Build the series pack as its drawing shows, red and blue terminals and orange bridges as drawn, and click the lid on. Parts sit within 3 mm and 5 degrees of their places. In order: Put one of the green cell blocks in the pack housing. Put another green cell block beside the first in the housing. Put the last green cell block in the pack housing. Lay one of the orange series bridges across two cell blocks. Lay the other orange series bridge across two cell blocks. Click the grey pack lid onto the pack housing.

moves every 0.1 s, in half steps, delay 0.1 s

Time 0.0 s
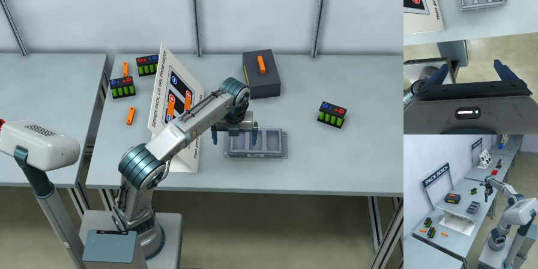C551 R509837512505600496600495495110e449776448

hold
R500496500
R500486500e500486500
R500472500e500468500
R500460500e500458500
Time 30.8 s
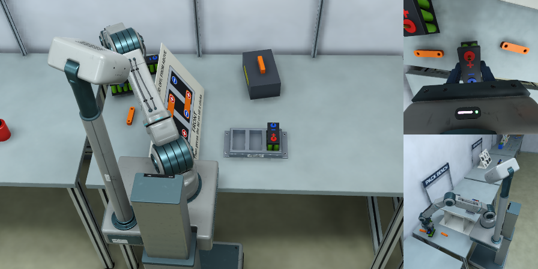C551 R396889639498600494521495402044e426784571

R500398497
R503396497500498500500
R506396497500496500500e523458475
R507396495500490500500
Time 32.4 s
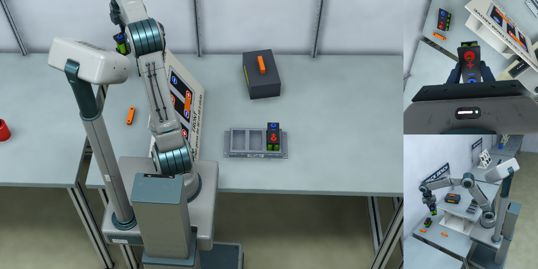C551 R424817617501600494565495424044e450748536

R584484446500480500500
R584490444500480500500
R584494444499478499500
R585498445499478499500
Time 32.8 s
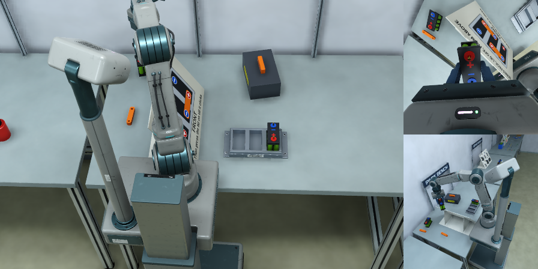C551 R440816606501600494575495434044e457743521

R590502449500480500500
R591504450500480500500
R588504450499480499500
R587506452499480499500
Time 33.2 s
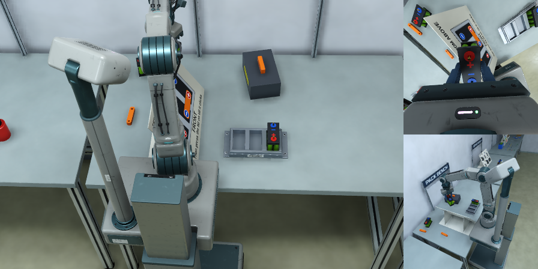C551 R460817595502600494585495447044e460740509

R587510455500480500500
R590514455500478500500
R591518456500478500500
R590520460499480499500
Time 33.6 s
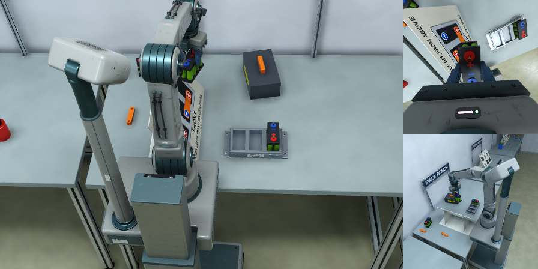C551 R479821585503600495592496462044e462740502

R589522462499480499500
R589526462500480500500
R590530460500480500500
R589532465499478499500
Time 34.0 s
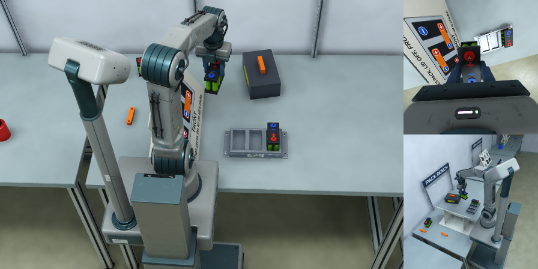C551 R499827577504600495597495476044e464740502

R586534470499478499500
R585540472500480500500
R582546472500480500500
R575552474501486499500
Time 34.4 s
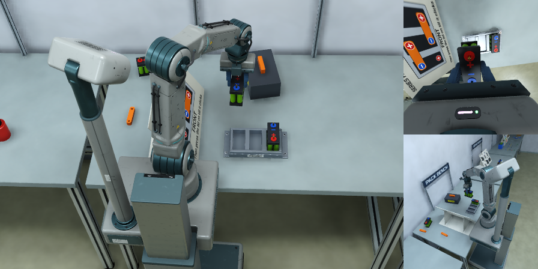C551 R518836570504600496600496492044e468741510

R567560477501494499500
R553574480499498499500
R536588487
R520596496
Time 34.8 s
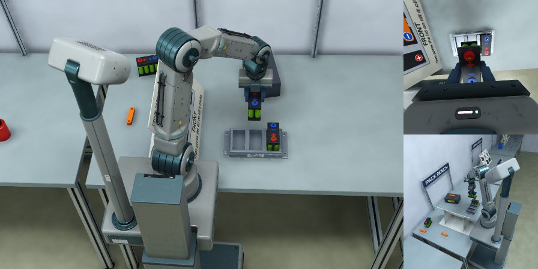C551 R530853566505600496600495495044e475744522

R504598501
R497598503
R494596503
R497588500
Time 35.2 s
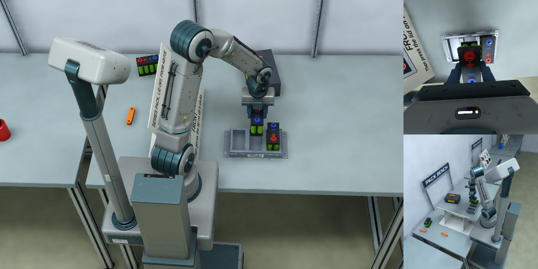C551 R531875566505600496600495495044e483750536

R499576499
R497552500
R497528500
R499510499
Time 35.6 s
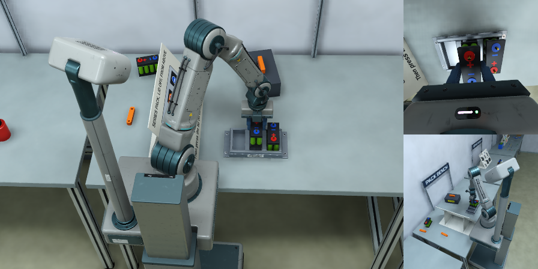C551 R530888566505600496600495495044e490756543

hold
hold
R499498501
R500500503
R502504504
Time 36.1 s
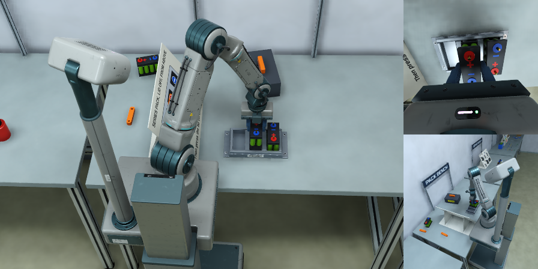C551 R530889566505600496600495495044e491757543

R500506503
R499508501
R500506500
R500506500
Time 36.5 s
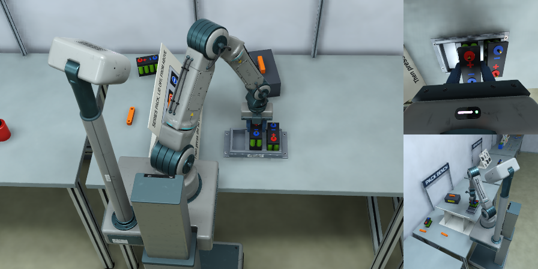C551 R530891567505600496600495495044e492758545

R500506500
R500508500
R501508501
R501506501
